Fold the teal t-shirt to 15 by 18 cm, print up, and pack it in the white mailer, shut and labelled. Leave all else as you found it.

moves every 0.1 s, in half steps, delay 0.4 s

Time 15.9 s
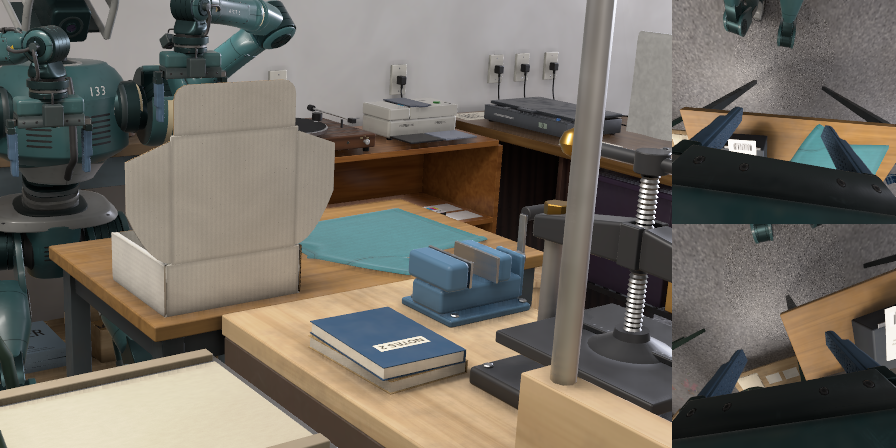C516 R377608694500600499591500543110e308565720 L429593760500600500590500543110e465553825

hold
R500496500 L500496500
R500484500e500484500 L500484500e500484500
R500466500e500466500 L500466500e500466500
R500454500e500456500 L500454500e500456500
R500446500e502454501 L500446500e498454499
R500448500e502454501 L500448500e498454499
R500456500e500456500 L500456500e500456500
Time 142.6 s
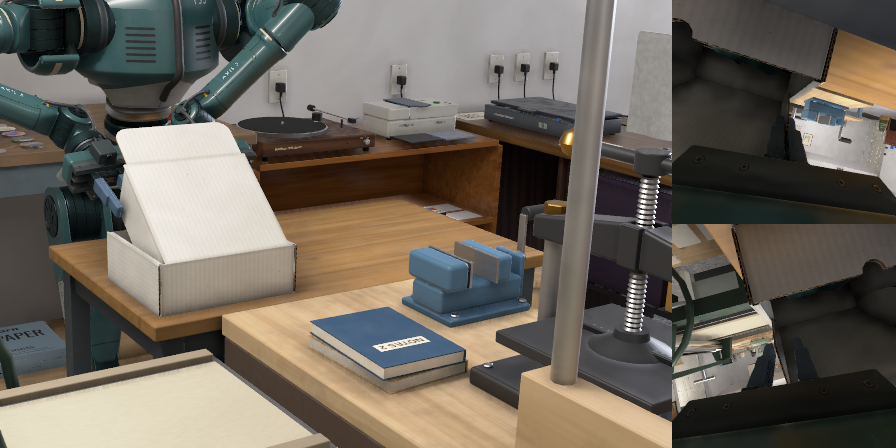C516 R420608647561544434575495565026e319553668 L465609671551543426581505559002e488533727

R486494510475478491500
R488494507475478491500
R491494503475476491500
R489494502477474492500
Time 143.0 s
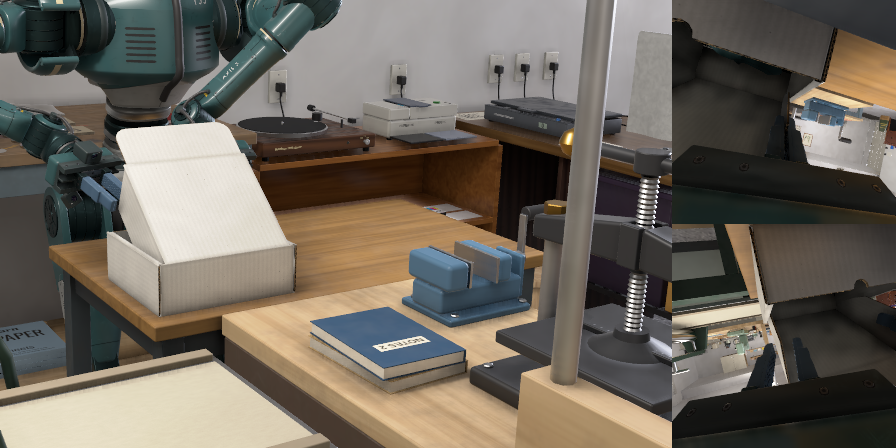C516 R417607650574530440563503578026e311554675 L465609671551543426581505559002e488532727

R488492500477472495500
R486490496477470495503
R485488493477468495500
R484486492477468495500
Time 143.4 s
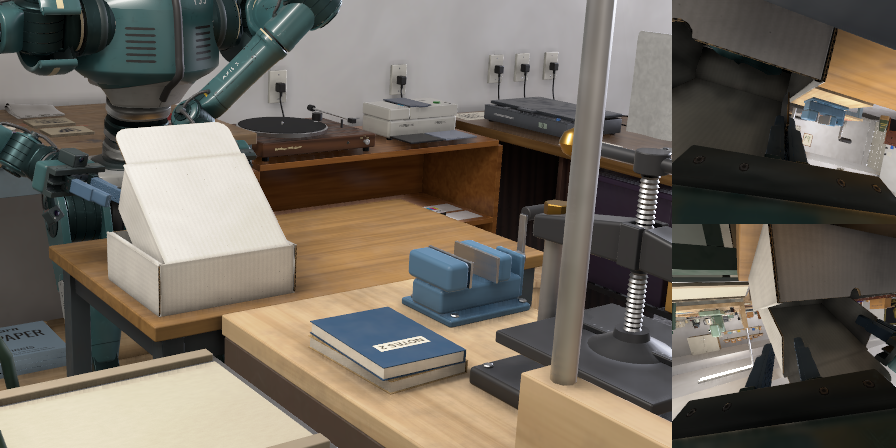C516 R414606651585515449549515586029e307553679 L465609671551543426581505559002e488532727

R484484492478468493500
R486488496484476495500
R494494498492488497500
hold
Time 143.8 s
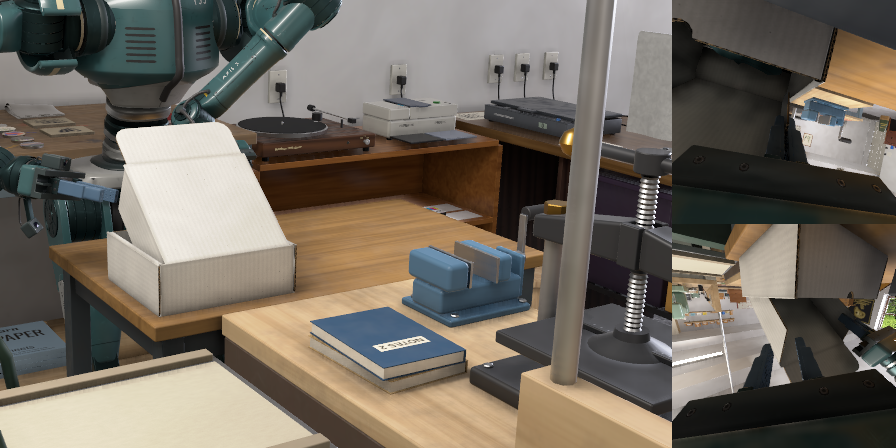C516 R411604650594505468530529591032e304552682 L465609671551543426581505559002e488532727

R502498501
hold
hold
hold
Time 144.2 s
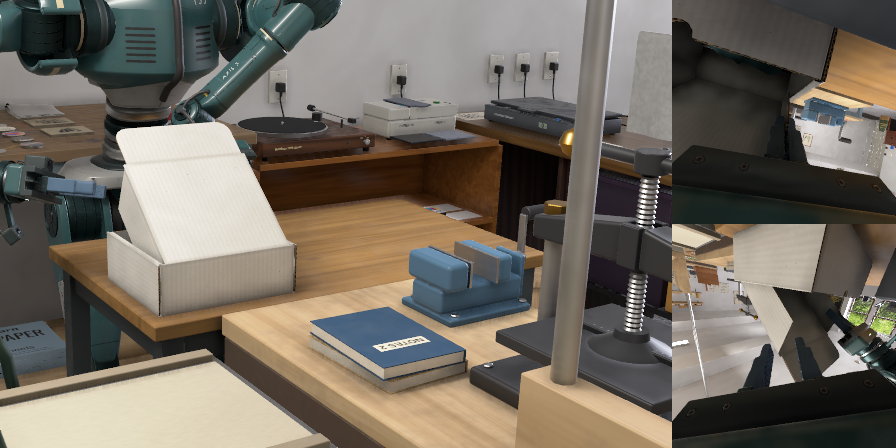C516 R408603649598500481518536591032e304552682 L465609671551543426581505559002e488532727

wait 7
R498500499
Re499500502
Re499500502
Re500500500
Re500500500
Re500500500
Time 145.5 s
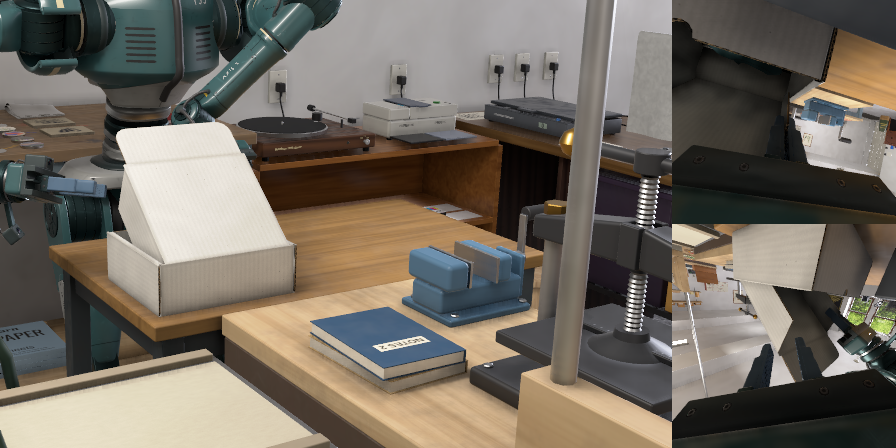C516 R408602649598500481518536591032e304552683 L465609671551543426581505559002e488532727

Re500500500
Re500500500
Re500498500
Re500498500
R498500499e499500502
R498500499500502500500e499502502
Re499500502
Re500500500
R500500500500500500503e485528523
R500500500498498499500e503500499
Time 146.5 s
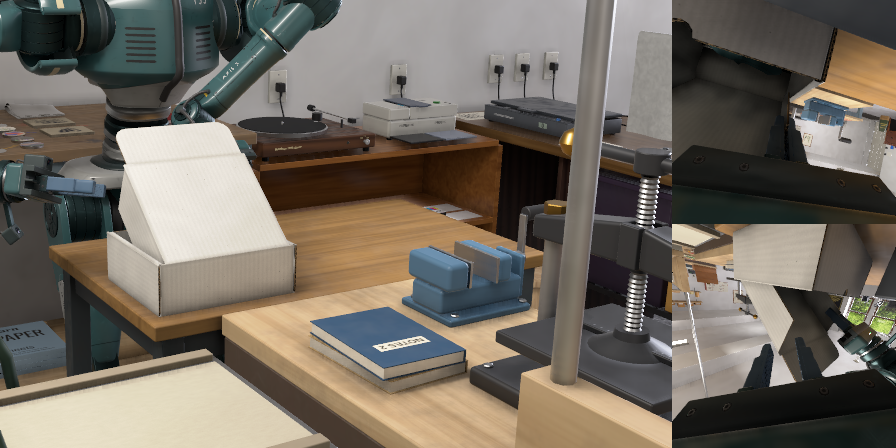C516 R408602649598500480518537591032e304552683 L465609671551543426581505559002e488533727

R500498500498494499500e504500498
R500496500496494499500e500500500
R493496496496496499500e498498503
R484496492494498501500e493496507
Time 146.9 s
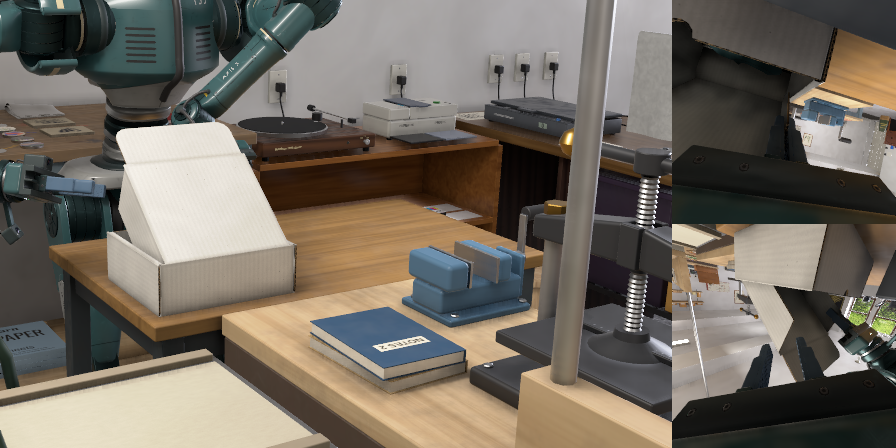C516 R408602649598500480518537591035e304552683 L465609671551543426581505559002e488532727

R485496490494496501500e494496506
R497496498496494499500e501500498
R508498503497492498500e506504494
R506498502497492498500e504506493
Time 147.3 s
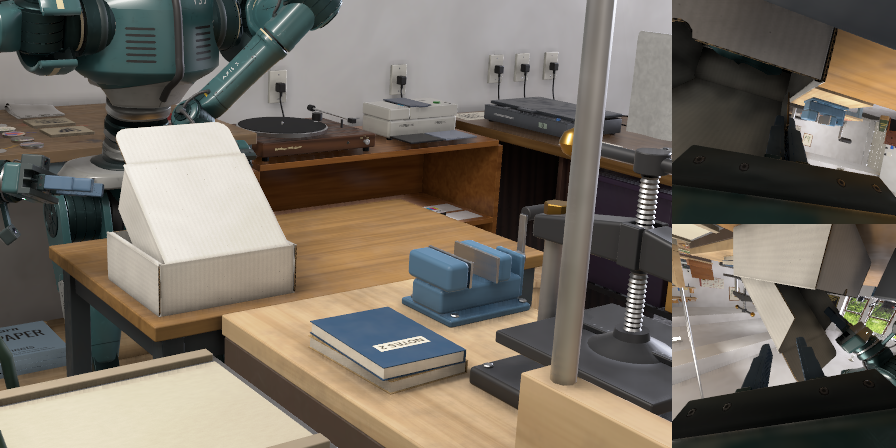C516 R406602649599499484515540590035e303551683 L465609671551543426581505559002e488532727

R500496500498494499500e501504498
R497494498497492501500e500504500
R493490496491484499500
R490484493483474496500e523490472
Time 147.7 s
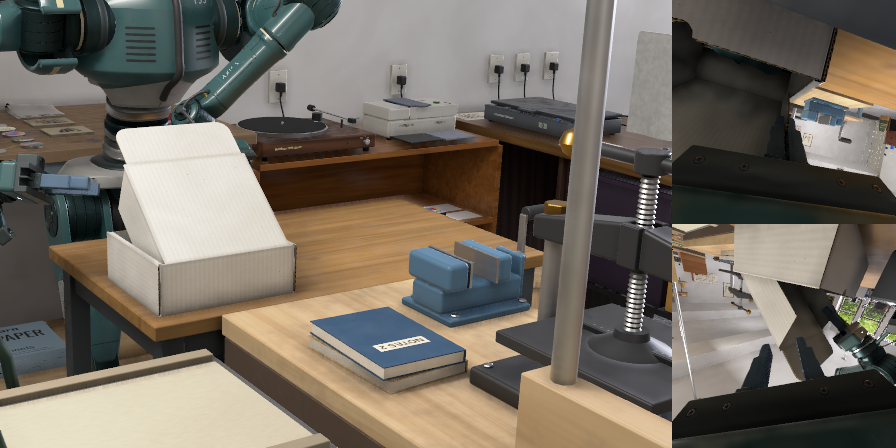C516 R406601649599498488512543590035e304551682 L465609671551543426581505559002e488532727

R491480496481468497500
R494482498481466500503
R498474499481468500500
R501478503481470497500e531486475 Le500498500
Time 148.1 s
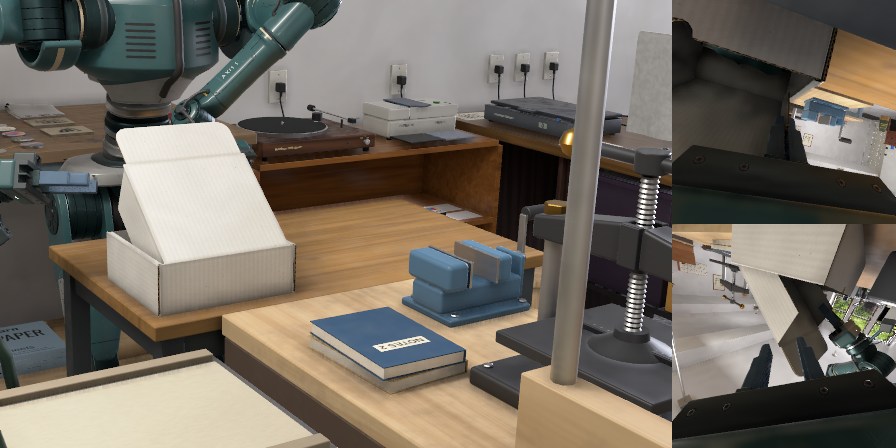C516 R405599648600495498504550587035e308547678 L464609671551544426581505558002e488532726

R505476503482472495500
R508472503481472497500e519498486 Le502500504
R511466505479472496500e515502488 Le504500505
R512470508481472497503
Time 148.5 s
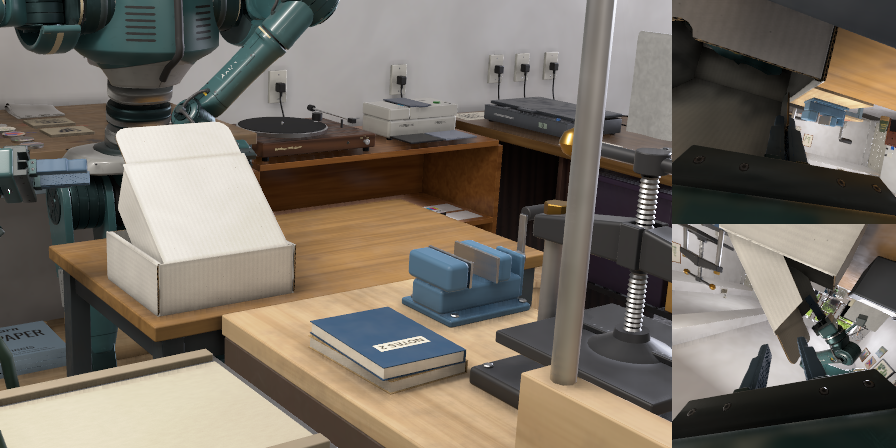C516 R404594648597494522486562577038e317539669 L465609671551544426581505558002e487531725

R515464507482472498500e525488483 Le501496503
R516466508483474496500e522496488 Le501500503
R512478508489482498500e597424465 Le509514515
R506488502494492501500e588426471 Le509510515
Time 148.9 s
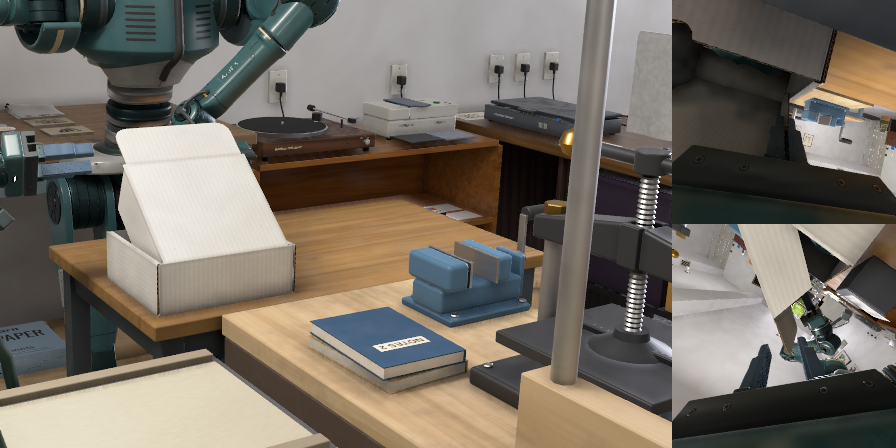C516 R406588649591497542473573563039e322536666 L465609671551544426581505558002e487531725

Re577430476 Le501504513
Re572430480 Le498500511
Re572430480 Le498500511
Re572430480 Le498500511
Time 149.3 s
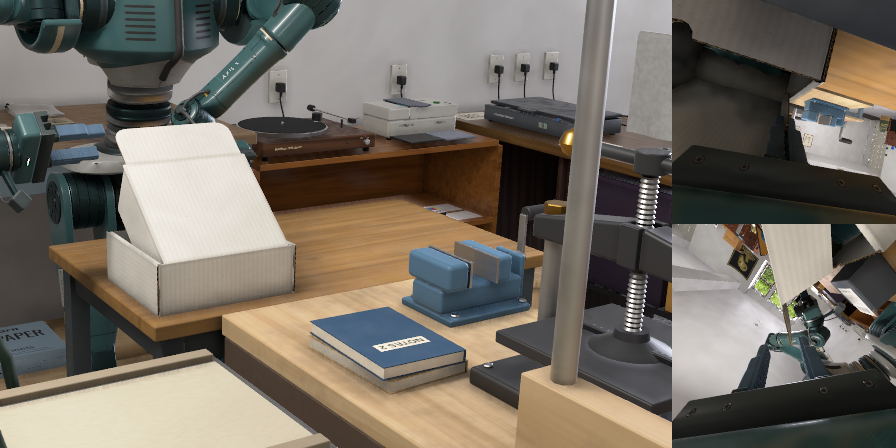C516 R409584650584499554467579552041e327534663 L465609671551544426581505558002e488532726

Re572430480 Le498500511
Re572430480 Le498500511
Re572430480 Le498500511
Re572430480 Le498500511
Re572430480 Le498500511
Re572430480 Le498500511
Re572430480 Le498500511
Re572430480 Le498500511
Re572430480 Le496500509
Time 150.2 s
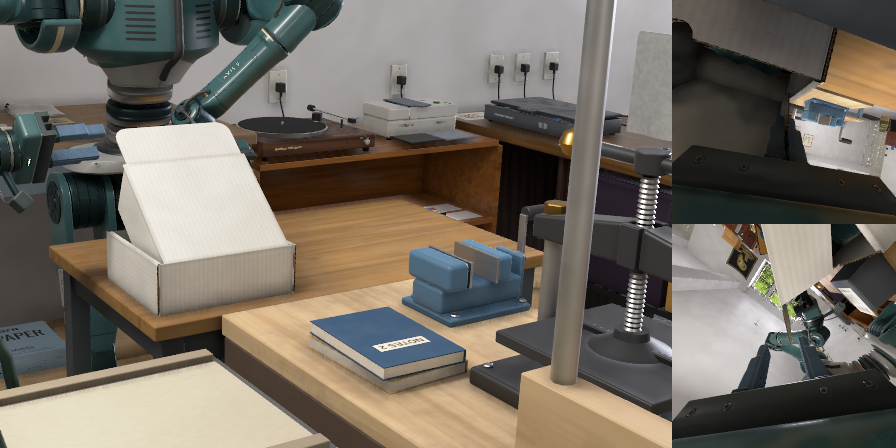C516 R409584650584498554468579553041e327534663 L465609671551544426581505558002e489532726

hold
Le496500509
R500502500500500500494 L500500500500500500500
R506508506501498498500
R510508514498498499500e500508500
R513506520497498501495
R513502520
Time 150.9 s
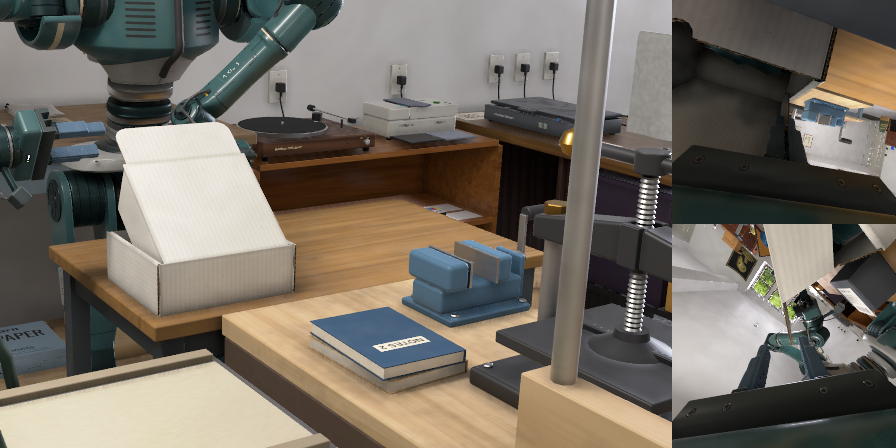C516 R408584651584500554467579552040e327533663 L465609671551544426581505558002e488532726

R517500518498500499494
R522500517
R527500517500500500494
R529498519
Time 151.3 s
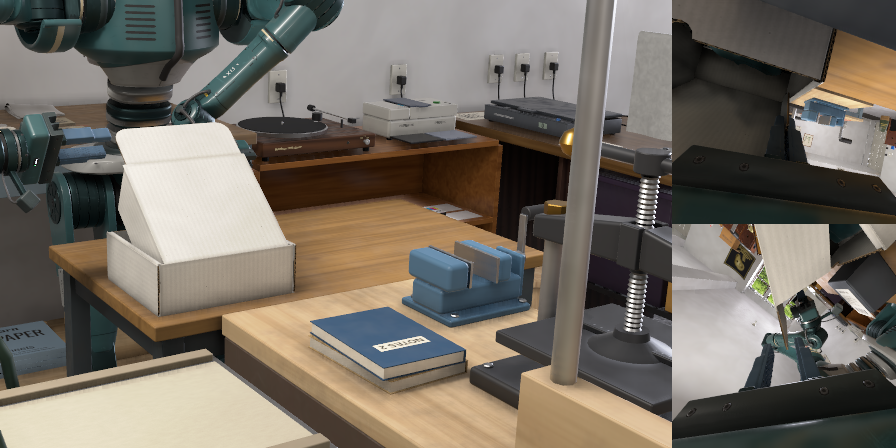C516 R411585654583500555467579551030e327534663 L465609671551544426581505558002e489533726

R520500513
R508500505
hold
R500500500500500500495
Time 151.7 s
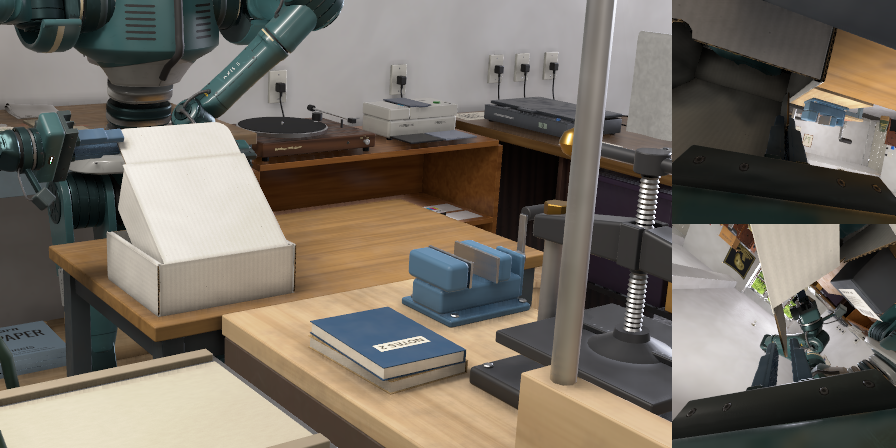C516 R416585658583500555467580550018e329533662 L465609671551544426581505558002e489533726

R500500500
R500500500500500500496
hold
R500500500500500500497
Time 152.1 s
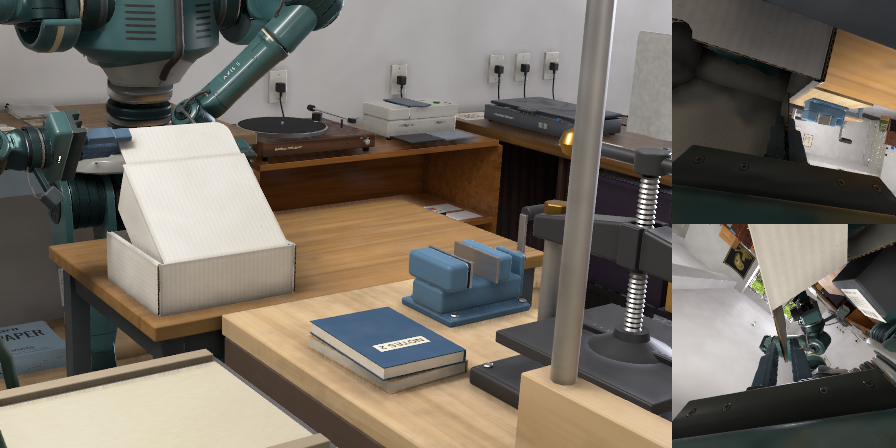C516 R418585658584500555467580550013e329533662 L465609671551544426581505558002e489533726

hold
hold
hold
R500500500500500500497
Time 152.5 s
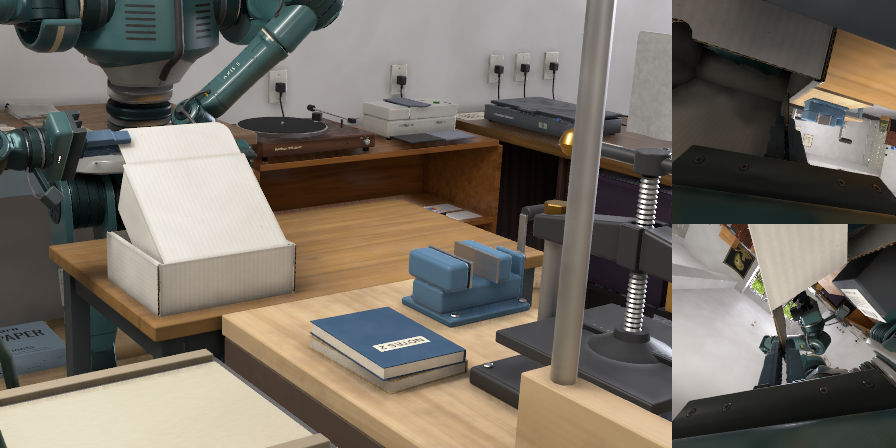C516 R418585658584500555467580550003e329533662 L465609671551544426581505558002e489532726

hold
hold
R500500500500500500505 L500500500500500500510
L500500500500500500509
hold
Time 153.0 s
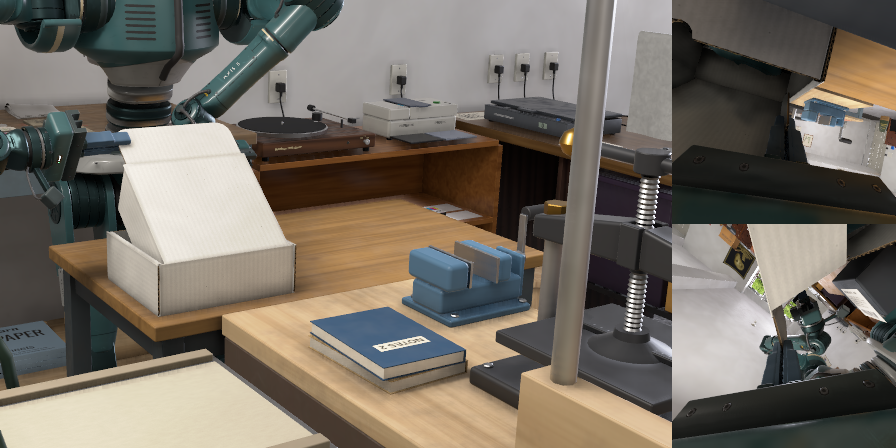C516 R418585658584500555467580551002e329533662 L465609671551544426581505558002e489532726

hold
L500500500499500502510
hold
L498500499500500500500
hold
